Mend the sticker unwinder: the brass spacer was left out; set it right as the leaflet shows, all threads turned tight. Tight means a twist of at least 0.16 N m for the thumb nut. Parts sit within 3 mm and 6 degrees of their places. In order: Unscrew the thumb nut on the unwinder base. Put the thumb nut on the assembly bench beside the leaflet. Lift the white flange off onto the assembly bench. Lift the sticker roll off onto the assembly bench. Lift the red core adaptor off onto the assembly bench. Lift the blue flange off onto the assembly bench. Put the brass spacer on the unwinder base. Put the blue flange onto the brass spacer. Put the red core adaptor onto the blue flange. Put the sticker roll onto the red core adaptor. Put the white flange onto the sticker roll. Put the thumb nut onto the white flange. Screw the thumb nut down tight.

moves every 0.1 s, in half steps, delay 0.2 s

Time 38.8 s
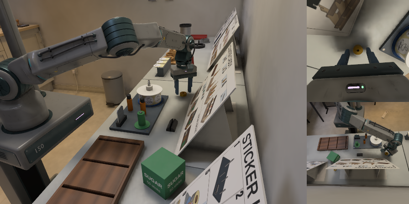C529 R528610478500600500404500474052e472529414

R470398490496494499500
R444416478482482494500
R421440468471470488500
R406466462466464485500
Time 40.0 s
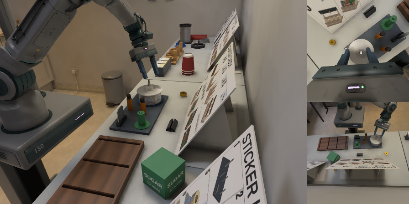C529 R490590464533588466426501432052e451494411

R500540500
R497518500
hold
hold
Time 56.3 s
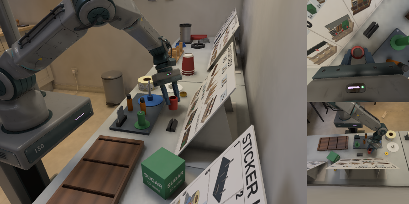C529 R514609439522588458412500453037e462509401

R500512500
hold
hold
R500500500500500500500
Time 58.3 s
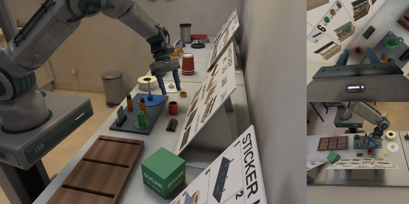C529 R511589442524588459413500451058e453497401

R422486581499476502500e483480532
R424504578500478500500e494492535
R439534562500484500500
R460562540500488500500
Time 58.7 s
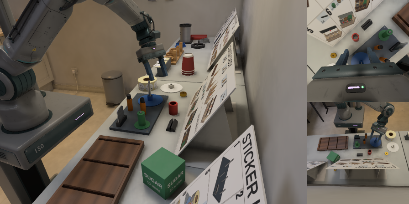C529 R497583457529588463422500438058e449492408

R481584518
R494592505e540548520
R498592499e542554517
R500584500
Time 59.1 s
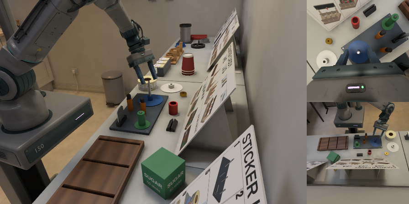C529 R490596464532588465426500432058e455498414

R498564499
R498544499
R500520500
R500506500
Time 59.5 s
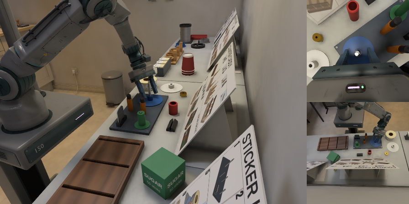C529 R490612464532588465426500432058e460506417

hold
hold
R500500500500500500460
R500500500500500500460
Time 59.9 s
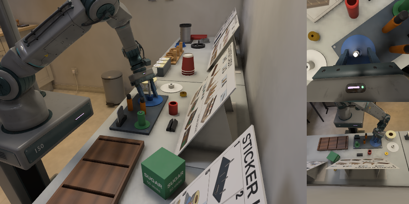C529 R490613464532588465426500432058e461506417

R500500500500500500460
hold
hold
R500480500
R500454500
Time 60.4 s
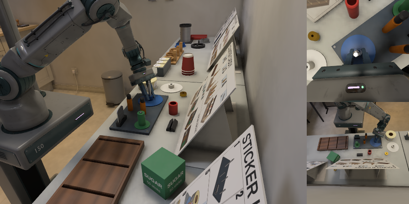C529 R490613464532588465426500432024e461506417

R500424500
R500406500e464452475
R502396501e460450473
R504396501
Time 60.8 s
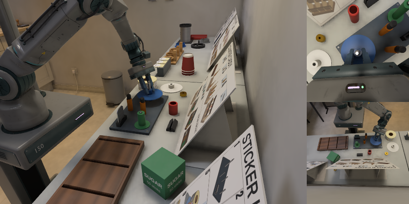C529 R490600464532588465426500432024e455499414

R527412510500492500500
R561438526500480500500
R592468537500470500500
R608490543500464500500
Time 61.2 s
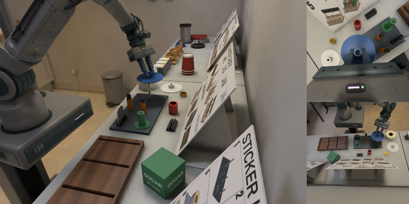C529 R495582466534588467430500428024e450493411

R612502547501460498500e543552512
R613504550501458498500e545558514
R614504551502458497500
R614504551502460497500
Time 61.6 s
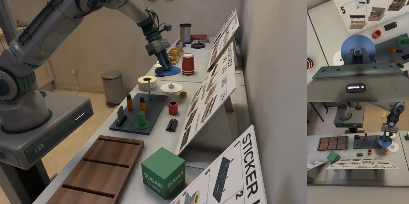C529 R517581475540589477451499413024e458502414

R613508550502458497500
R611518549501456498500
R599540544501460498500
R584568538501470498500
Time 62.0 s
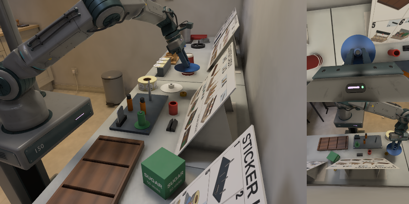C529 R540583484545589489478500403024e465515419

R558594526501482496500e528582526
R532608514e524574518
R511608506501496498500e519560512
R500598503e513548510
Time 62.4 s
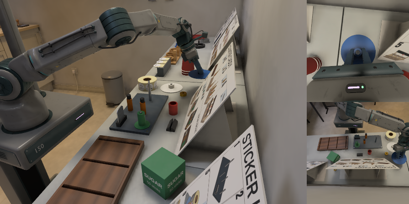C529 R553599490547588496492500400024e471531425

R499574502e508536506
R497550500e506526505
R498524499e505514504
R498510499e503508500
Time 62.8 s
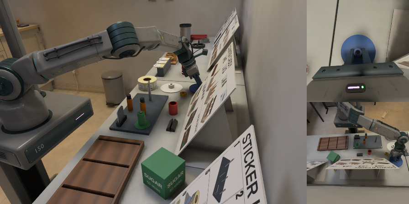C529 R553615490547588497493500400024e473538427

hold
hold
R500500500500500500500
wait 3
R500500500500500500522
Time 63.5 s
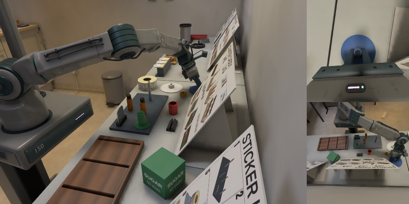C529 R553615490547588496493499400024e473539427

hold
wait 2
R500496500
R500476500
R500448500503502500500
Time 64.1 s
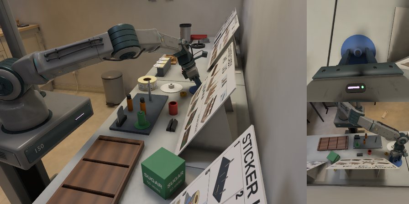C529 R553615490547588496493499400046e473539427

R498414499
R496396495
R489394482499506502500e484442481
R481406466499516502500e485444474
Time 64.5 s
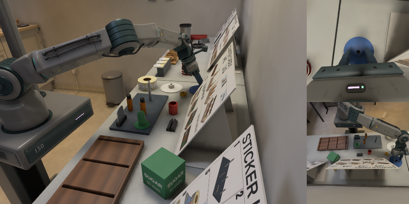C529 R553601490547588497492500400046e471531425

R475434454499540502500e484454488
R471460448500564503500e487468508
R466482445501578506500e490482517
R462490437501580506500e492486511
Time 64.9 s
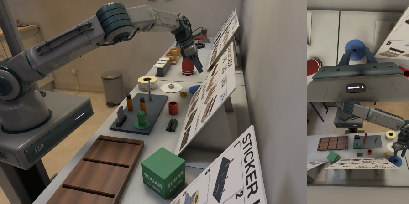C529 R548587482544589485468500405046e468521423

R457496430499580504500e493490502
R454498431500580503500e496488495
R452502431500582503500e500492487
R451502428502582504500
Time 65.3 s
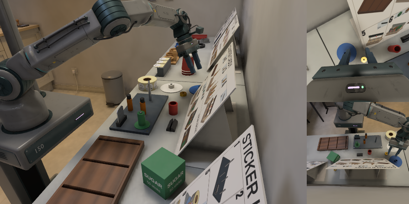C529 R539585469529590466423501436046e466518423

R452502431502582504500
R453502432502580504500
R452502434503580502500
R453504432502580501500e499492454
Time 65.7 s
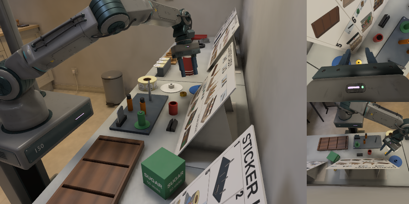C529 R531585457509591459402501480046e466516418

R456502432502582501500e497492448
R459502434502582501500e495490444
R461500436503580500500
R462500437503580500500
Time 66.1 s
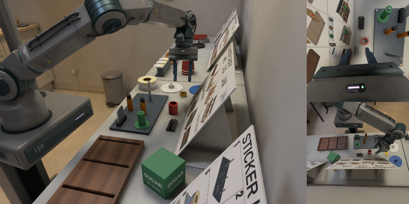C529 R522586444487592462406501534046e465514408

R465500436503580500500
R467500438503580500500
R470500437503580500500e473476430
R472500437501580498500e470476430
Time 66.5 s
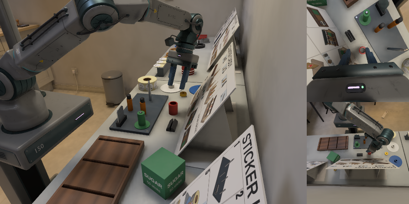C529 R514586431471593476438501579046e461508396

R475500436501580498500e463474432
R475500436501580498500
R479500434500580497500
R480500433500578497500
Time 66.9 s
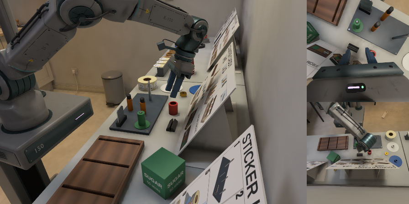C529 R508586417465594498496500600046e454503382

R483500432500578497500
R486500432500578497500e449470454
R489500432498580499500e450472460
R490502430498580499500e450472467
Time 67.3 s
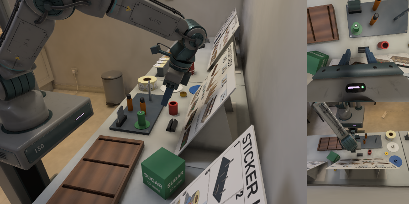C529 R504587406470594514542500591046e444496373

R490502430498580499500e449470474
R490500427497578498500e450470480
R491500426496578499500
R492500424497578500500
